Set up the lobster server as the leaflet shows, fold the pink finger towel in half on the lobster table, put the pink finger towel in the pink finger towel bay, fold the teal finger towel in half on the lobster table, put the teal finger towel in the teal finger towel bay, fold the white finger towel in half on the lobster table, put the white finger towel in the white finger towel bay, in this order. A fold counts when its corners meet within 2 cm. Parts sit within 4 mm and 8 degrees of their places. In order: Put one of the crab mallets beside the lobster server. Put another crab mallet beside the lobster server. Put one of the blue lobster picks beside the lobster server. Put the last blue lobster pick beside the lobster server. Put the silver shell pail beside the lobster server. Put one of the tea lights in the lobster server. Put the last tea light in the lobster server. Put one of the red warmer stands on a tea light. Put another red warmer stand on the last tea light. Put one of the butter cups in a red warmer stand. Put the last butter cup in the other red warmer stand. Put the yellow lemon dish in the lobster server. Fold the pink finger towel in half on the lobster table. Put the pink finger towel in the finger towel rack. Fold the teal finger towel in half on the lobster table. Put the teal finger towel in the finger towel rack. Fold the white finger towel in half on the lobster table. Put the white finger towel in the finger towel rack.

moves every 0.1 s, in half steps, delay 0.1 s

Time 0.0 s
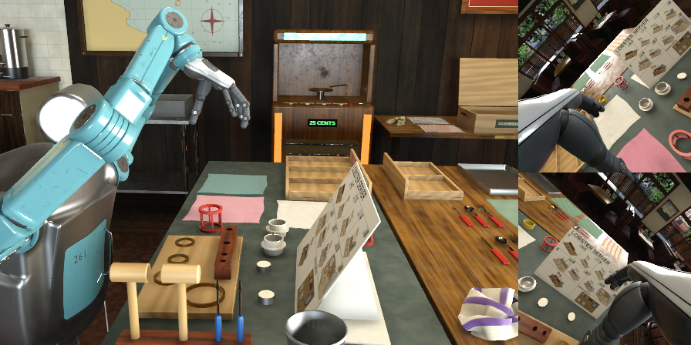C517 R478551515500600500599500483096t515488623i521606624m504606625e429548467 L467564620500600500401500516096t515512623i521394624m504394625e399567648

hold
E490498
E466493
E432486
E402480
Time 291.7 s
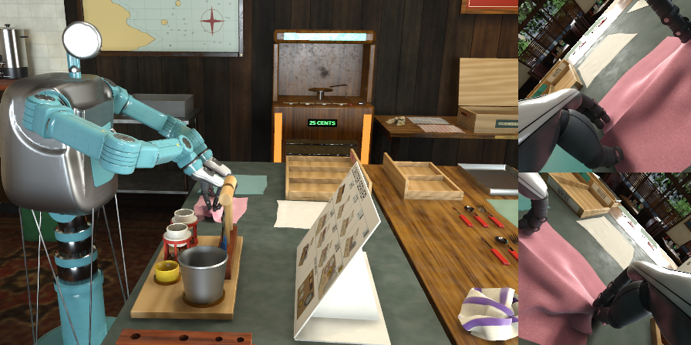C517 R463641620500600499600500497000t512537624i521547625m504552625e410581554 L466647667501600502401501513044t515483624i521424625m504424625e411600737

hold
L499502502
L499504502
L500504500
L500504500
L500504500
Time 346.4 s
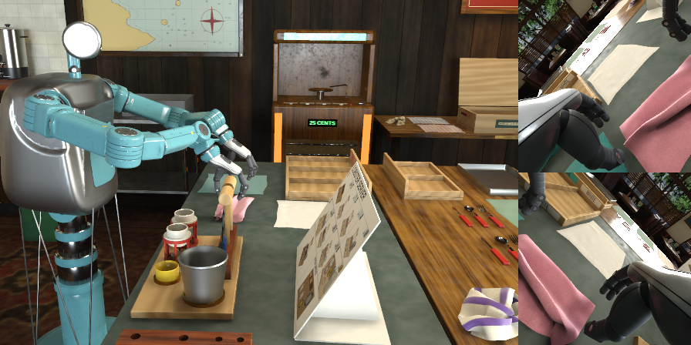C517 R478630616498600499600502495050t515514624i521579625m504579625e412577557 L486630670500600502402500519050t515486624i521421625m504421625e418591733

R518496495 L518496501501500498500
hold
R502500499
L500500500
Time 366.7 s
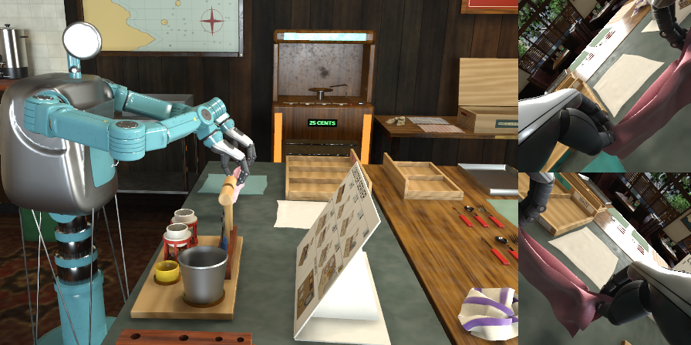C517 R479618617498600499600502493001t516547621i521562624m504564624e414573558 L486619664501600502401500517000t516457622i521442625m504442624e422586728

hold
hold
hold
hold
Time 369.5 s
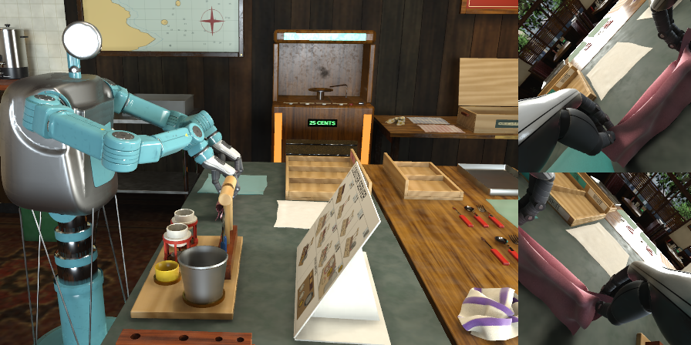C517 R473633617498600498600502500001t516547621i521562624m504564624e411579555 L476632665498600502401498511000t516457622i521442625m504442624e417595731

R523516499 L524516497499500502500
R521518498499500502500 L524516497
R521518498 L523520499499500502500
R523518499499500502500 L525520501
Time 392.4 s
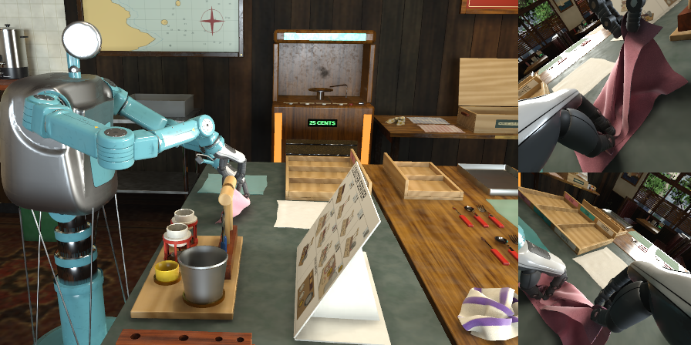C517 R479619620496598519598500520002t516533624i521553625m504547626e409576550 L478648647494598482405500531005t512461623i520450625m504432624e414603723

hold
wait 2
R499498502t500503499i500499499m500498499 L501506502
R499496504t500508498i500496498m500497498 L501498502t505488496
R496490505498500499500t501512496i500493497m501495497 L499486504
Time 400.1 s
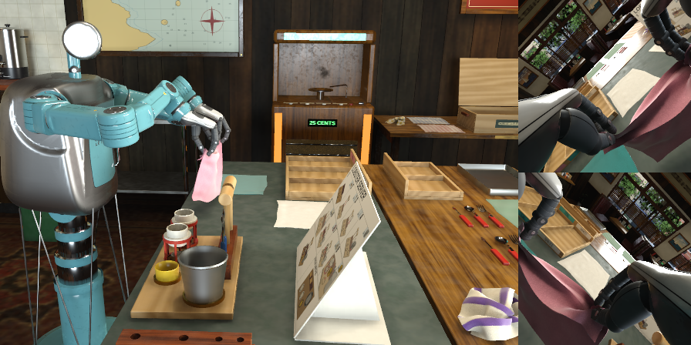C517 R460595623513599500599487502000t516535623i521551624m505548626e411562551 L463597666514599499402514512004t513459623i523449626m504433624e420584735

R497516497 L488506498501498504500
R496526493501502502500 L492518498502498507500e501500498
R495534490 L503530497501498509500
R495536490 L517534499500498508500
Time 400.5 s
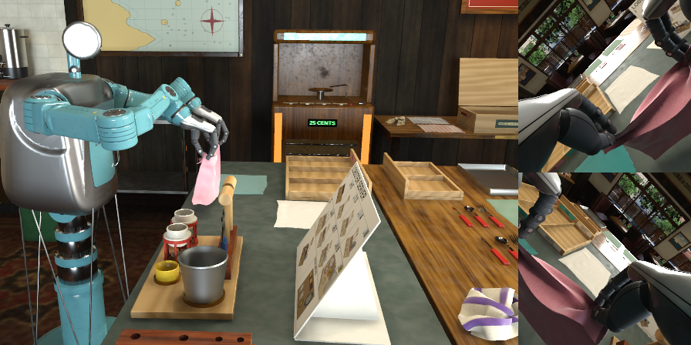C517 R459600621512599501599488501000t516535623i521551624m505548626e410565550 L461601665509600500401509510004t513459623i523449626m504433624e420584734

R495536490499500502500 L524534497
R500536492501502504500 L528530498501500504500
R508536494501502504500 L530526499501500504500
R516534496501500504500 L532526499501500504500
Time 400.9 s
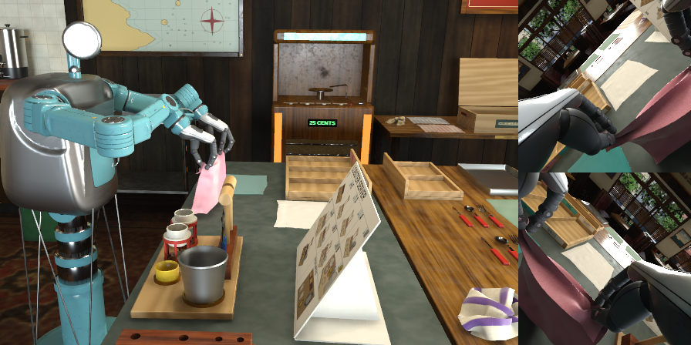C517 R459608620510600501600490500000t516535623i521551624m505548626e409569548 L467607665505600500401505510004t513459623i523449626m504433624e420587733

R521530498501500504500 L532526499501500504500
R525528499498500506500 L532524499501500504500
R528528498498500506500e505504510 L532524499501500504500
R530526499501500504500e505502510 L532526497499500504500
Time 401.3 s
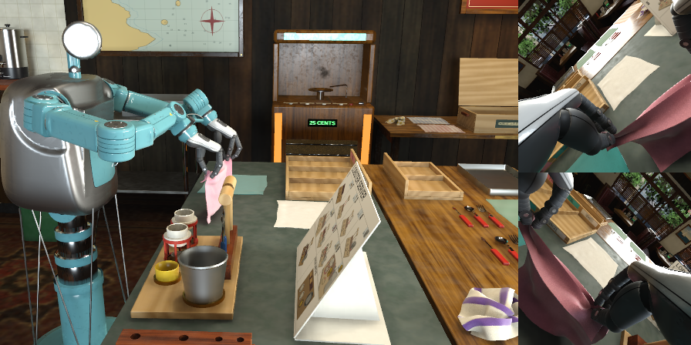C517 R464615619506600500600494500000t516535623i521551624m505548626e410571550 L474613665501600501401501510004t513459623i523449626m504433624e420587731

R530524499501500504500 L532526497499500504500
R528524498500500506500 L532526499501500504500
R528524498500500506500 L532524499501500504500
R530524499500500506500 L532524499501500504500
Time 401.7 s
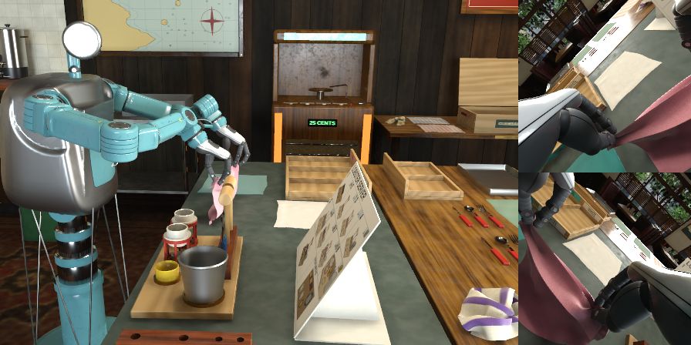C517 R470620619501600501600499500000t516535623i521551624m505548626e411573553 L480618664497600501401497510004t513459623i523449626m504433624e421588728

R530524499500500506500 L530524499501500504500
R530524497501500504500 L530526499
R530524497501500504500 L532526499499500504500
R530524497500500506500 L532528499501500504500
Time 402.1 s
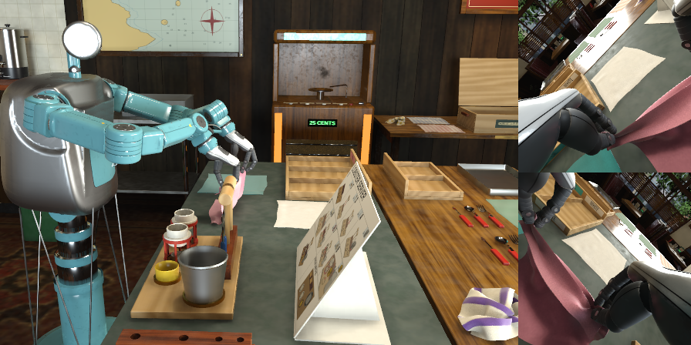C517 R477625618497600501600503500000t516535623i521551624m505548626e413575556 L487624664494600501401494510004t513459623i523449626m504433624e422588724

R529524501500500506500 L530526499501500504500
R528524498499500504500 L528528498
R527524500499500504500 L530526499499500502500
R528526498501500504500 L530528499501500504500
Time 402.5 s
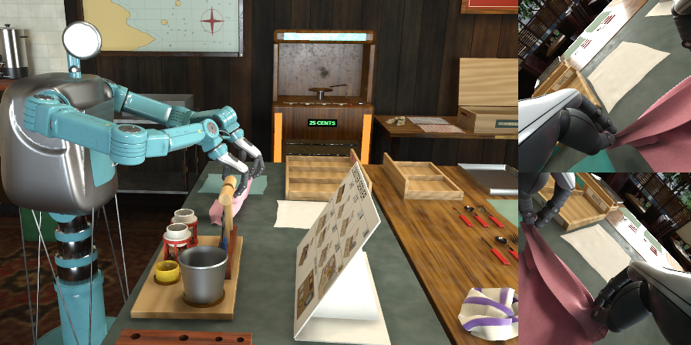C517 R482630618492600500600508500000t516535623i521551624m505548626e415576561 L493630664491600501401491510004t513459623i523449626m504433624e423588718

R528526498501500504500 L530528499501500504500
R528526498501500504500 L530528499
R527526500501500504500 L530528499499500502500
R526526498499500504500 L530528499501500504500
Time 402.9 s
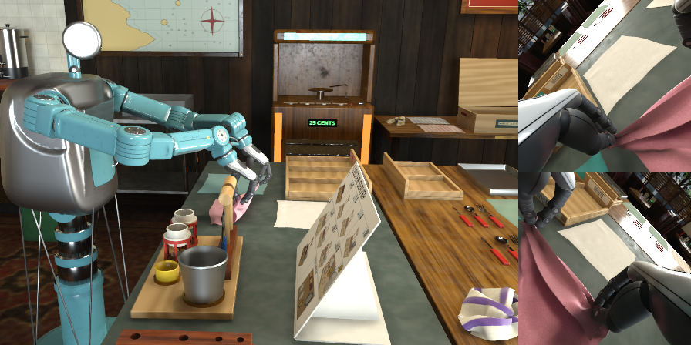C517 R488636618488599501599512500000t516534623i521551624m505548626e416579567 L499636663488599501401488510004t513459623i523449626m504433624e423587711

R528526498499500504500 L528528498501500504500
R528528498501500504500 L528528498501500502500
R528526498501500504500 L527526500501500502500
R523524499499500504500 L521518500
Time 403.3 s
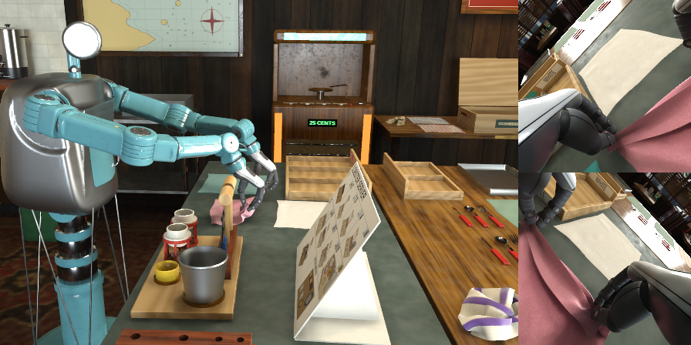C517 R494641618485599501599515500000t516534623i521551624m505548626e418580575 L505642663484599502402484510004t513460623i523449626m504433624e424582697

R520520498 L512510502
R511510499500500500500
hold
R500500500 L500500500
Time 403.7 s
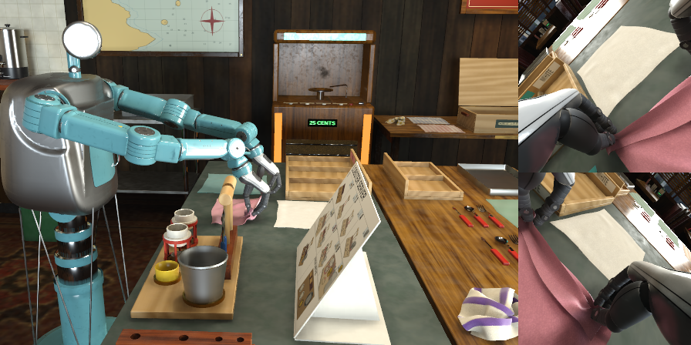C517 R496644618483599501599517500000t516534623i521551624m505548626e418581580 L506643663484599502402484510004t513460623i523449626m504433624e423578690

hold
hold
hold
R498504499499502496500 L502502501499500496500
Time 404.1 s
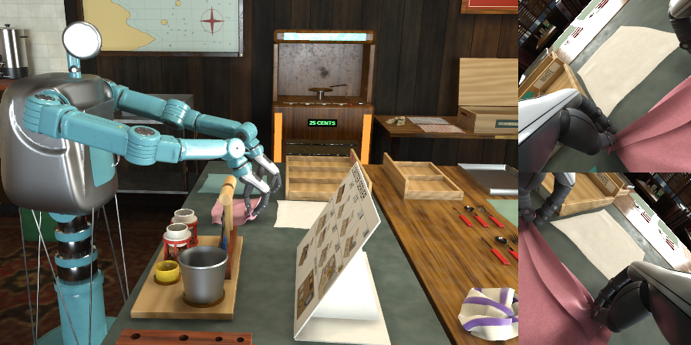C517 R496644618484599501599516500000t516534623i521551624m505548626e418581580 L506643663484599502402484510004t513460623i523449626m504433624e423578691

R496506499499502491500 L496510501499500491500e504540570
R496508501499500489500 L489516503497500491500
R498508501500500492500e497500482 L485516502497500491500
R498506501502500494500
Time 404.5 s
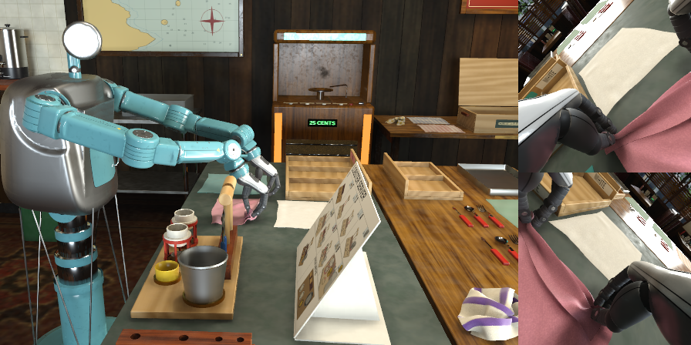C517 R496646618490600500600510500000t516534623i521551624m505548626e418582576 L505645663491600501401491510004t513460623i523449626m504433624e424586704

R498502499501500498500 L497504501
hold
R500500500
hold
Rt500509498i500498499m500497498 Lt503492497i498510496
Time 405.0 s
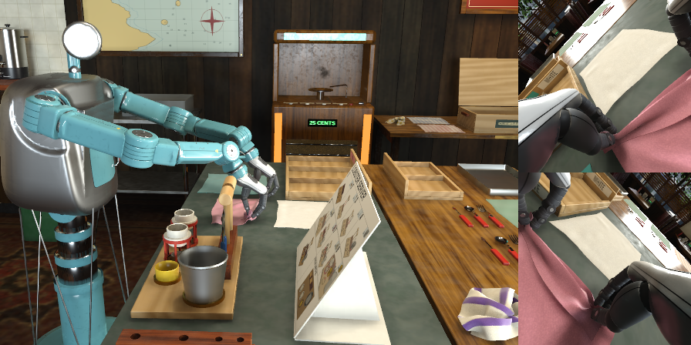C517 R496646618491600501600509500000t516535623i521551624m505548626e417582575 L505646663492600500401492510004t513460623i523449626m504433624e424587705

Rt500500499i500507501m499508500 Lt503503500i499498500m500498501
Rt499490501i500517502m499516500 Lt502515501i499484500m500495502
Rt499486501i500520501m500518500 Lt502519501i500480500m500495501
Rm500514499 Lt501516501i499481500
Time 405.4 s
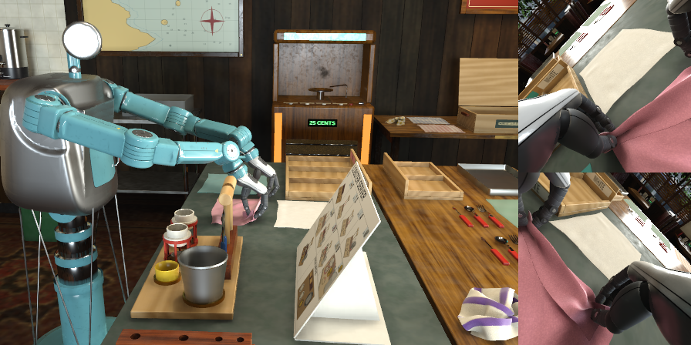C517 R496646618491600501600509500021t515528624i521566626m504562626e417582575 L505646663492600500401492510023t515471624i522437626m504429625e424587705

Rm500510499 Lt500508500i499491499
Ri500502500
hold
hold
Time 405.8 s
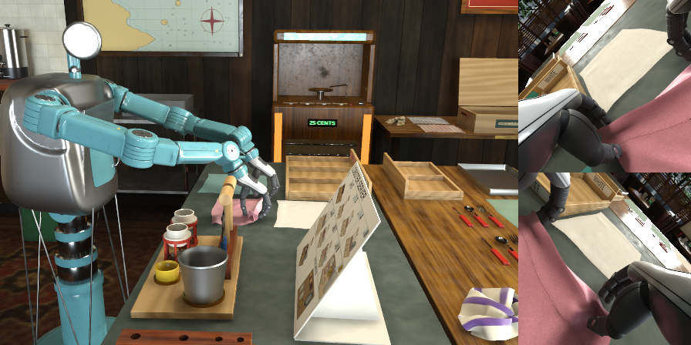C517 R496646618491600501600509500035t515521624i521572625m504572625e417582575 L505646663492600500401492510036t515479624i521428625m504428625e424587705

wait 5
R500498500 L498498499
R498494499 L498494499
R496488499 L498488501
R496482501 L496480501
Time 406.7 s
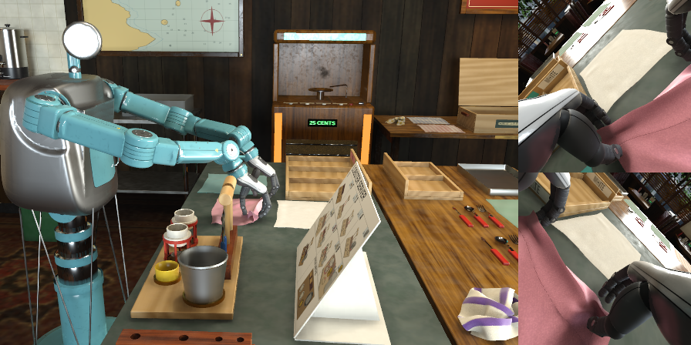C517 R495645618491600501600509500035t515521624i521572625m504572625e417582574 L504644663492600500401492510036t515479624i521428625m504428625e424587706

R494476500 L494476500
R492474500 L492474500
R492474500 L491474501
R492476500 L491474501
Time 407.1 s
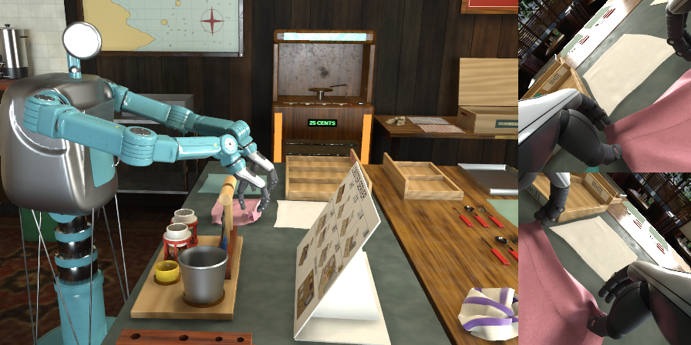C517 R494639618491600501600509500035t515521624i521572625m504572625e417579571 L503639663492600500401492510036t515479624i521428625m504428625e424586710

R494480500 L494478500
R496486501 L496486501
R499492502 L496492499
R499496502
